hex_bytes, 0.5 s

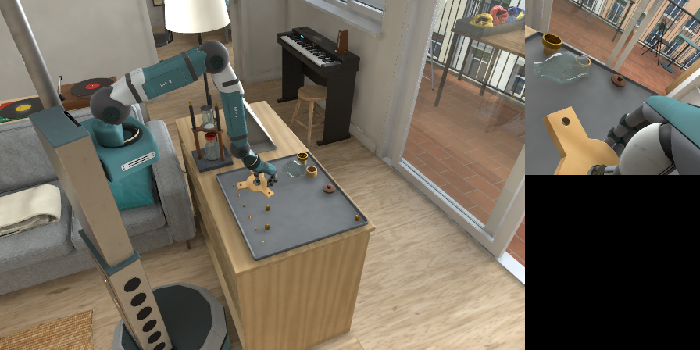R -27 966 1186, -13 98 15, 99 12 10, 20, tips 15 27 124, 20 63 125, 4 62 125. Base. Camera 1094, -2 62 79, 100 4 0

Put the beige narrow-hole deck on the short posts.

860836783941985B14F0B800800800800800800800800800800800800
